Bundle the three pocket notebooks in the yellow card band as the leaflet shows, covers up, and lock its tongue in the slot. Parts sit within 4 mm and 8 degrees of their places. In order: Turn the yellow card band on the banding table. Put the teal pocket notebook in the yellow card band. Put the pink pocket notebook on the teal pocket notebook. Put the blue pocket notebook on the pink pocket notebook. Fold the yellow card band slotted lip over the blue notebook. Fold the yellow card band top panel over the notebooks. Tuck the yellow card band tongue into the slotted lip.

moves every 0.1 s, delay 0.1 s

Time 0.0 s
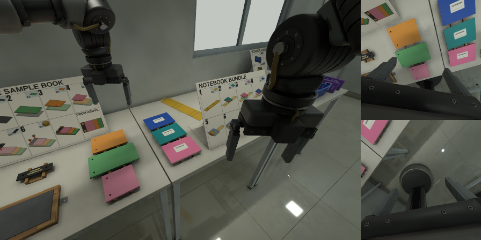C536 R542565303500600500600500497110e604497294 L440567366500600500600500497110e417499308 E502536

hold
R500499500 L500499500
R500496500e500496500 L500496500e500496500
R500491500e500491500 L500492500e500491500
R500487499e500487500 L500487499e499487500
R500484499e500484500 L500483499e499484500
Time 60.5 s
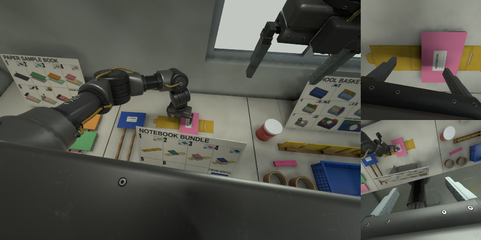C562 R550557304500600500599500486110e611489288 L498685348500600501593500464110e444595331 E509562

L463499502500518500500e465494503
L463499503500518500500
L463500503500518500500
L463499504500518500500
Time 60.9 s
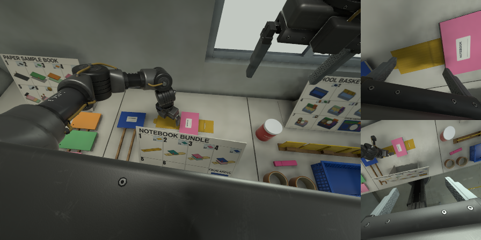C562 R550556304500600500599500486110e610489288 L482685349501600500581500441110e429592332 E509562

L463498504500518500500
L463498504500518500500
L463499504500518501500
L464499503500518501500
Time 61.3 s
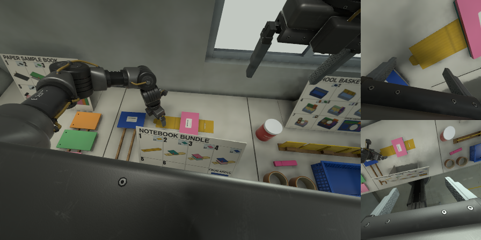C562 R550556304500600500599500486110e611489288 L466684351501600500562500422110e415588331 E509562

L464498502499518500500
L464498503499517500500
L463498504500518500500
L465502501500518500500
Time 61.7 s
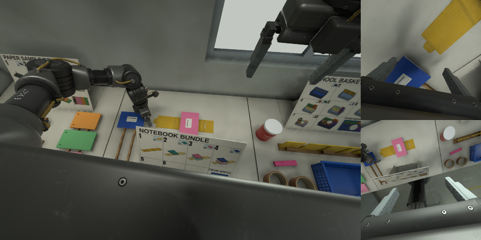C562 R550556304500600500599500486110e611489288 L451684352500600500540500408110e403585329 E509562

L466505499500517500500
L466506498500517500500
L468506497500517500500
L480506498500513500500
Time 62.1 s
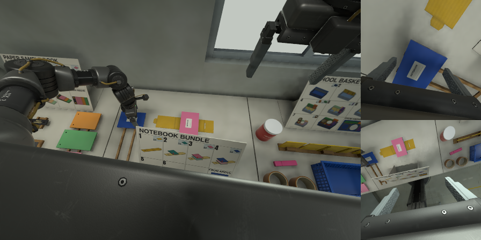C562 R550556304500600500599500486110e611489288 L436685352500600499514499401110e393582325 E509562

L490506499500508500500
L497505500501505500500
L498506500500505500500
L498506500500505500500
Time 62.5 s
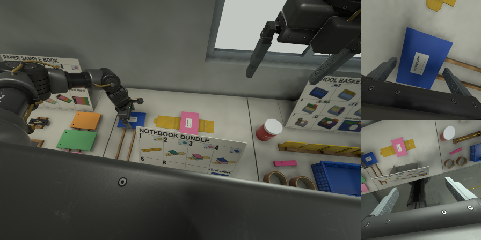C562 R550556304500600500599500486110e611489288 L431688351500600500500500400110e390582323 E509562

L497506500500505500500
L497503499
L499501499
hold
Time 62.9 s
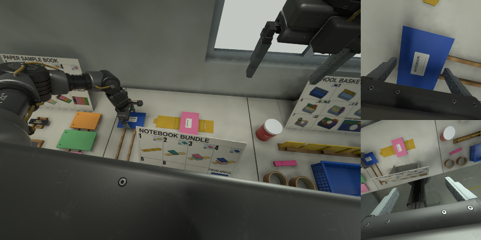C562 R550556304500600500599500486110e611489288 L430690351500600499493500400110e390583323 E509562

hold
L501500500
L501502500
L501504500
L501506500
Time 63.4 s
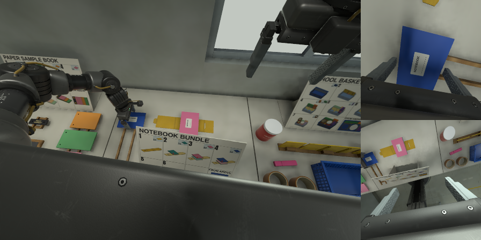C562 R550556304500600500599500486110e610489288 L430690351500600500493500400110e390583323 E509562

L500506500
L500506500
hold
L500501499
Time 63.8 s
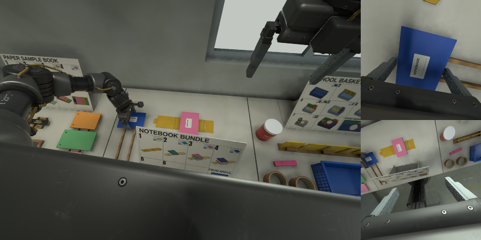C562 R550556304500600500599500486110e611489288 L430693351500600500493500400110e392585323 E509562

hold
hold
L500500500500500500492
hold
L500500500500500500492
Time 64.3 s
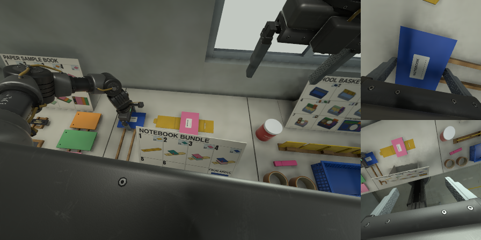C562 R550556304500600500599500486110e611489288 L430693351500600500493500400109e392585323 E509562

L500500500500500500492
hold
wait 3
L500498500
L499497500501501500500
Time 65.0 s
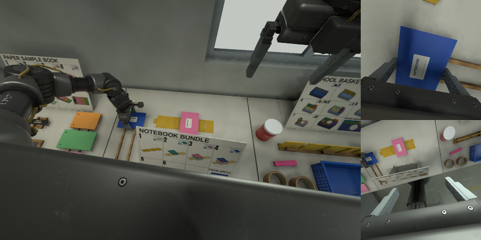C562 R550556304500600500599500486110e611489288 L430693351500600500493500400104e392585323 E509562

L500494500
L501491500500500500500
L504487500500497500500
L508486500500494500500
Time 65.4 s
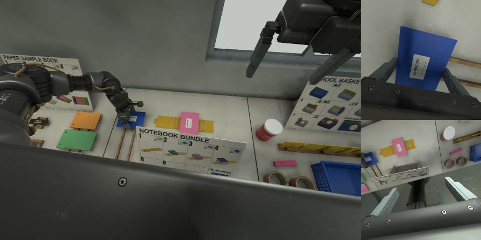C562 R550556304500600500599500486110e611489288 L430690351500600500493500400104e391584323 E509562

L516489500500490500500
L523494500500487500500e514500508
L525497498499486500500
L525496499500486500500
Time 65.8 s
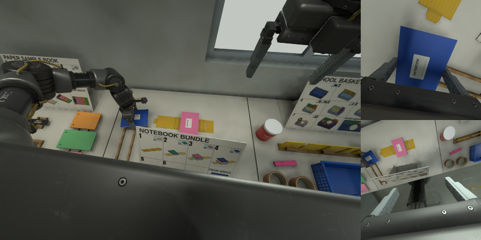C562 R550556304500600500599500486110e611489288 L437687351500600500509500400104e393583325 E509562

L524496499500485500500
L525496500500485500500
L524497499500486500500
L527497499500486500500
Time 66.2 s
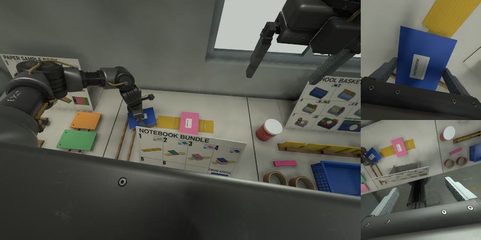C562 R550557304500600500599500486110e611489288 L448685351500600500530500405104e399585327 E509562

L529498498500485500500
L533499498500483500500
L535500498500483500500
L536500498500484500500
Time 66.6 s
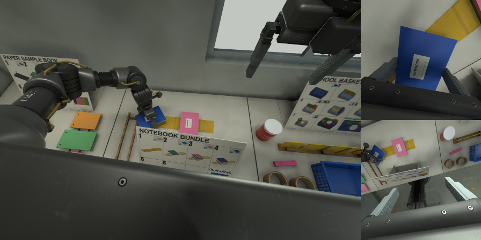C562 R550557304500600500599500486110e611489288 L460685350500600500552500414104e408588330 E509562

L536500498500484500500e530506505
L535500498500484500500e532505505
L536499499500484500500e533505504
L536498499500484500500e533505502
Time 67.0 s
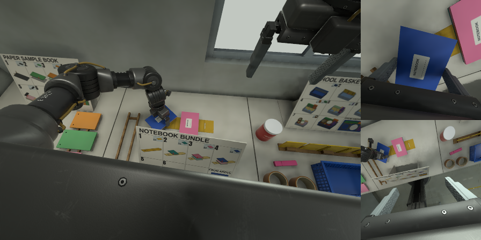C562 R550556304500600500599500486110e611489288 L475685350500600500570500429104e421591332 E509562

L536498499500483500500
L535499499501483500500
L532502498501484500500
L530504496500484500500
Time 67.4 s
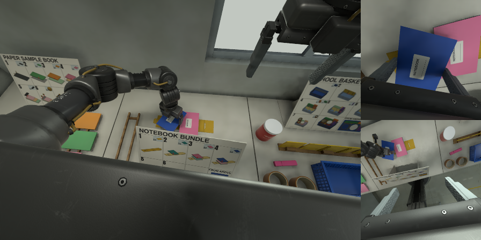C562 R550556304500600500599500486110e610489288 L490684349500600500586500448104e435593332 E509562

L529505495500483500500
L529505496500483500500
L529504496500484500500
L529503495500485500500
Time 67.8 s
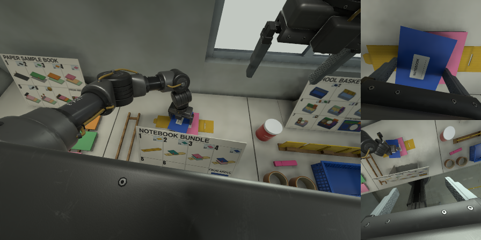C562 R550556304500600500599500486110e610489288 L503687348500600500596500471104e448596330 E509562

L521504497501489500500
L513505499501493500500
L509506500500495499500
L508506500500495499500
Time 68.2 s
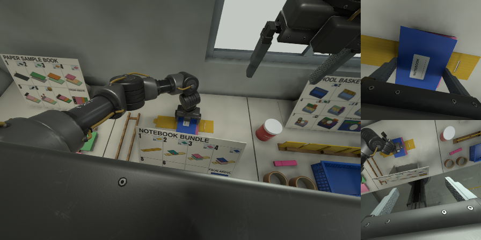C562 R550556304500600500599500486110e610489288 L511689347499600500599501485104e458598327 E509562

L506505500
L503503500
L500502500
hold
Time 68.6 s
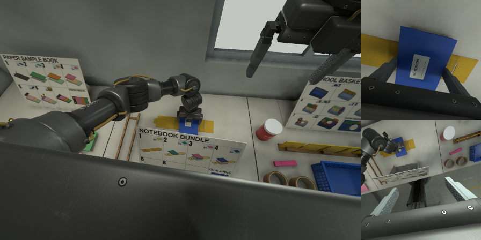C562 R550556304500600500599500486110e610489288 L513691347500600500599500489104e461598326 E509562

hold
hold
L501500500
L503500500500499500500
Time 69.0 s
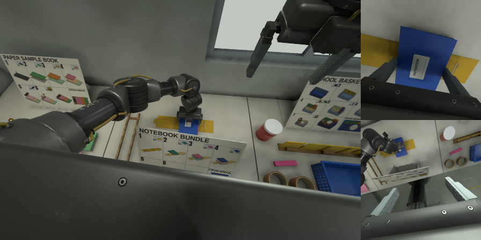C562 R550556304500600500599500486110e611489288 L513691347500600500599500489104e461599325 E509562

L503501500
L501501500
hold
hold
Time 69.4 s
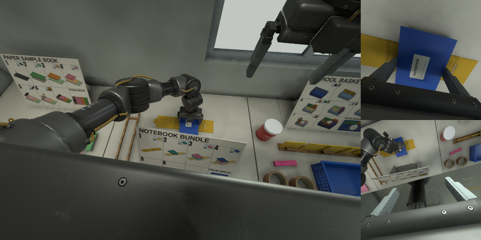C562 R550556304500600500599500486110e610489288 L513691347500600500599500490104e462599325 E509562

hold
L500500499
L500500499500500500514
L500500500
hold
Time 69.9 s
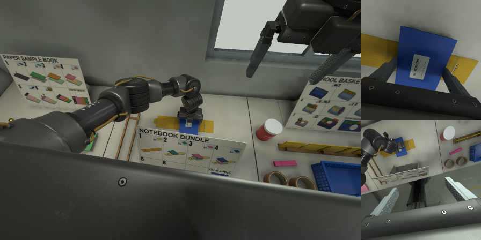C562 R550556304500600500599500486110e610489288 L513692347500600500599500490104e462599325 E509562

hold
hold
hold
R500506504500508500500e499499500 L500497500
R500512509500515500500e498498500 L500493500
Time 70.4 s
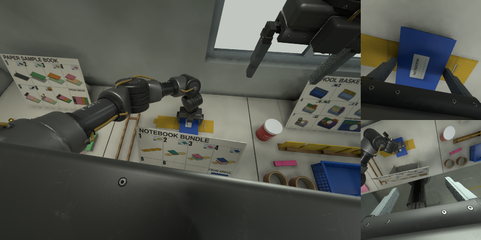C562 R550557304500600500599500485110e610489288 L513691347500600500599500490110e462599325 E509562

R500515512500519500500e497498500 L500488500
R499515512500519500500e497498500 L499484499500502500500
R499515512500519500500e496498500 L492484499500507500500
R500515511500519500500e496497500 L485486499500513500492e482490511
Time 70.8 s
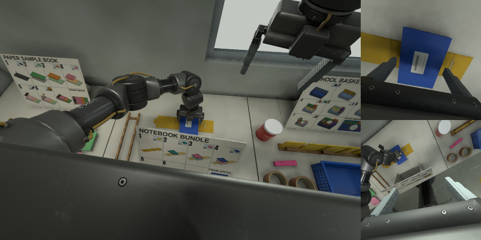C562 R550563309500600500591500459110e609488288 L513686347500600500599500487110e460597326 E509562

R500515511501519500500e496497501 L483491500499517501500e484488511
R499515511501519500500e495498502 L485496502499518500500e488487509
R500515511500519500500e496503505 L487499502500518500493e489491507
R501515511500519500500e498507508 L487500502500518500500e489493505
